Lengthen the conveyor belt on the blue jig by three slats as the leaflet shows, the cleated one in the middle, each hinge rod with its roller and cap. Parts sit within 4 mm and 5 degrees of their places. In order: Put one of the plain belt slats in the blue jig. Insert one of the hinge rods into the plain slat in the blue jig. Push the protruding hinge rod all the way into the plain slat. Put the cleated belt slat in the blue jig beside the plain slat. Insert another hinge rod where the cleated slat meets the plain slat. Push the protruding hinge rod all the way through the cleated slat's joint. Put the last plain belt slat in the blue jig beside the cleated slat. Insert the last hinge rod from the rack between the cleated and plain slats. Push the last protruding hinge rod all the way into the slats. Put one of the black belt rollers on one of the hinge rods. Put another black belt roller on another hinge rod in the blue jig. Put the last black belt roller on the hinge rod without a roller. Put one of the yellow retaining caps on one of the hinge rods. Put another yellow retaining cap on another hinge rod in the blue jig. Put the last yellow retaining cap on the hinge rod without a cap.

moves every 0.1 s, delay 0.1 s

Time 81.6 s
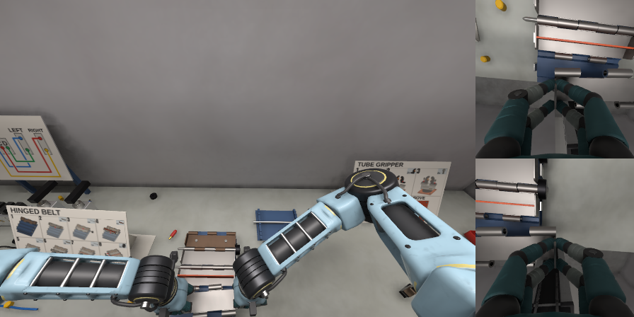C541 R507656276497600501600503507000t519494630i519507630m481507630r481494631e573577305 L458659271504600497600497508000t519507630i519495630m481495630r481507631e388572263

R489504498500503500500 L489503503499502500500
R477509498499505500500 L478509507499505500500
R468519498498507500500 L468519511498507500500
R466525498498507500500 L467526511498507500500
R474526499 L475525508499505500500
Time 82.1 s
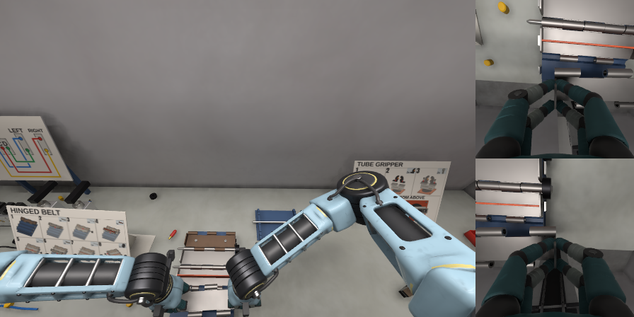C541 R501660276498600499600502502000t519494630i519507630m481507630r481494631e566581305 L452662274503600496600497504000t519507630i519495631m481494630r481507631e384571259

R486521499 L486521504
R495514499 L495513501
R500508499 L500507500
hold
hold
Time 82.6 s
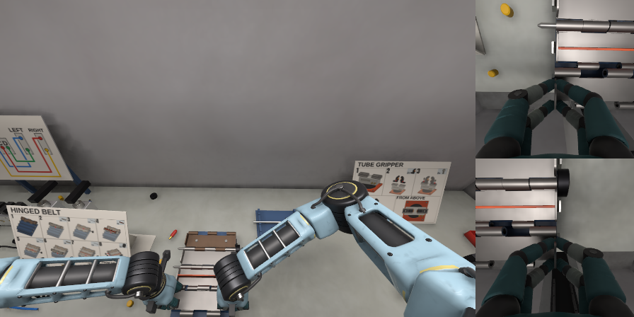C541 R496667276498600499600502499000t519494630i519507630m481507630r481494631e562585304 L447669275503600495600497500000t519507630i519495631m481494630r481507631e384573258

hold
hold
hold
L501499499
R501501500 L502501500
R502504501 L502504501
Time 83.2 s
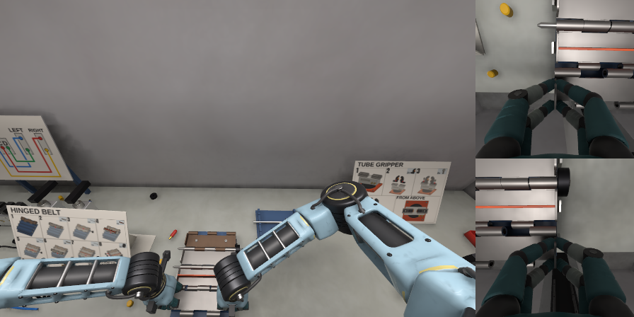C541 R496667276497600499600503499000t519494630i519507630m481507630r481494631e562585304 L447669275503600495600497500000t519507630i519495631m481494630r481507631e384573258

R502506501501500500500 L502506502
R502506501 L502507501501500500500
R501506501 L502507501
R501506500t500519489i500469476 L501507500
R501507500 L501507500
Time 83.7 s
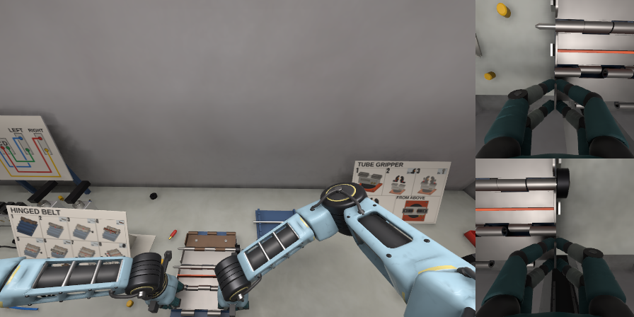C541 R497670277497600499600502499000t519494630i519507630m481507630r481494631e562586303 L447672276503600495600497500000t519507630i519495631m481494630r481507631e385574259

R501507500 L501507499
R501507500 L501507499
R502506500 L500506500
R502505500 L501505500
L501503499
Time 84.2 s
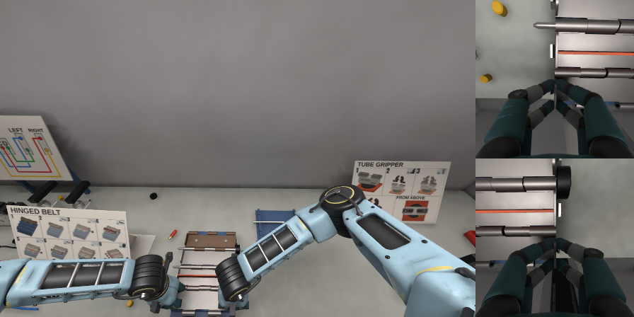C541 R497673277497600499600503499000t519494630i519507630m481507630r481494631e562588303 L447675277503600496600497500000t519507630i519495630m481494630r481507631e386576260

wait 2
Rt500518490i500470479m500472481r500530480 Lt500482490i500528481m500529478r500469478
Rt500509496i500484492m500485493r500516492 Lt500491496i500515493m500515492r500484492
Rt500499500i500501500m500501500r500499500 Lt500501500i500499500m500499500r500501500
R501499499t500498500i500502500m500502500r500498500 L501499499t500502500i500498500m500498500r500502500
R501497499t500496500i500504500m500504500r500496500 L501497499t500504500i500496500m500496500r500504500
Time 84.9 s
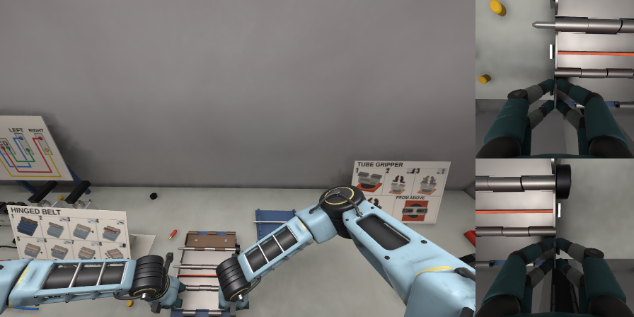C541 R497673278497600500600503499001t519492631i519509631m481509631r481492631e562588303 L447676277503600496600497500001t519509630i519493631m481492630r481509631e386576260

R500492499t500494500i500506500m500506500r500493500 L501492499t500506500i500492500m500494500r500506500
R500486499t500494500i500506500m500506500r500493499 L501486499t500506501m500494501r500506500
R500481498i500503500m500503500r500496499 L501481499t500503501r500504500
R501480498r500498500 L501479500i500498500r500501500e496489499
R501484499 L501483500e497490500
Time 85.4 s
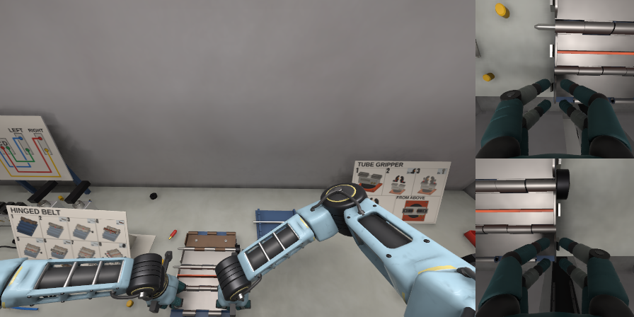C541 R497669277497600500600503499013t519485631i519514631m481514631r481485631e563586304 L447671277503600496600497500014t519516631i519485631m481486631r481515631e385574259

Lm500499500
hold
Ri500501500
hold
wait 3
R500500499
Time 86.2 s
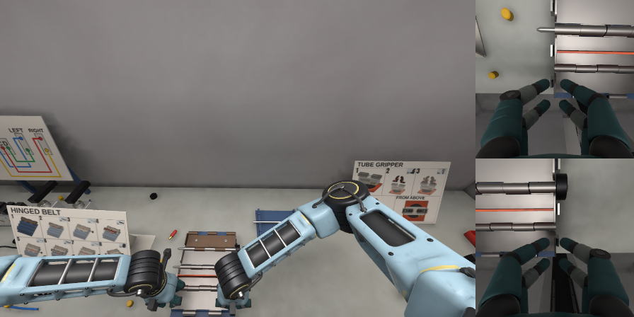C541 R496666277497600500600503499014t519485631i519515631m481514631r481485631e563585304 L447669277503600496600497500014t519515631i519485631m481485631r481515631e384572259

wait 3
R509495509500506500500t500499500m500501500
R519490520500513500500
R534486538500524500500
R547486552500533500500
R557489563500539499500e562477489
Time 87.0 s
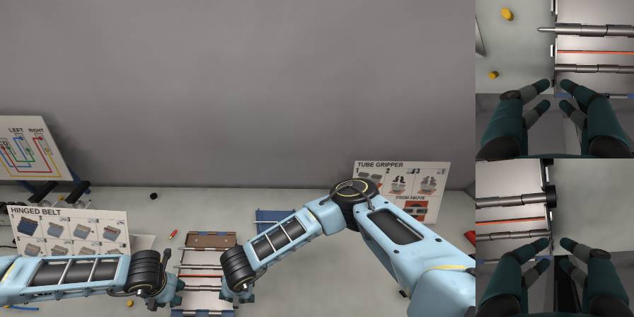C541 R502664284497600500599503484015t519484631i519515631m481515631r481485631e574581304 L448669277503600496600497500014t519515631i519485631m481485631r481515631e385572259

R562493567500543499500e559477485
R563496569501544499500
R563498569501544499500
R564499570501544499500
R566501570501544499500
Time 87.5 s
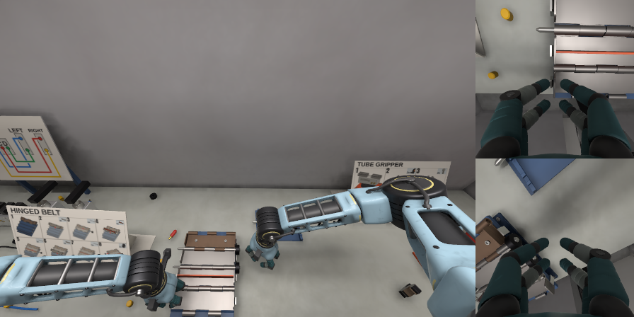C541 R525661310498600501575502434015t519484631i519515631m481515631r481485631e594573297 L447668277503600496600497500014t519515631i519485631m481485631r481515631e384572259

R566502571501544499500
R565504570501544499500
R562512567501543499500
R557522562501540499500
R547533551501533499500
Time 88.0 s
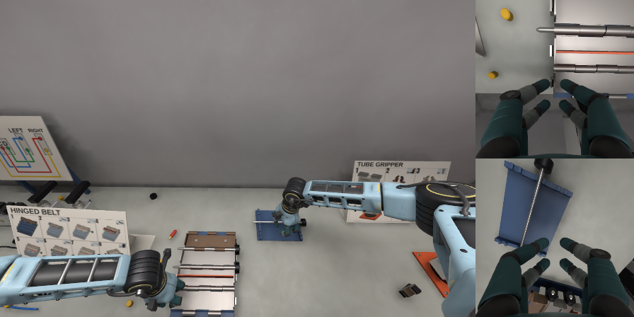C541 R549664337500600501526501404015t519484631i519515631m481515631r481485631e599573293 L447668277503600496600497500014t519515631i519485631m481485631r481515631e384572259

R536539538501525499500
R522536523502516499500
R510529510
R503519502
R499512499
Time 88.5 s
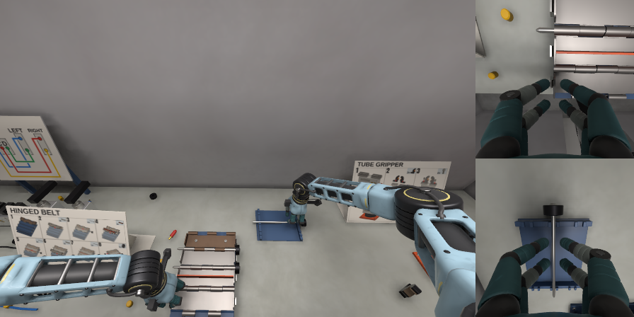C541 R560677349501600501498501400015t519484631i519515631m481515631r481485631e593580295 L447668276503600496600497500014t519515631i519485631m481485631r481515631e384572259

hold
hold
hold
hold
hold
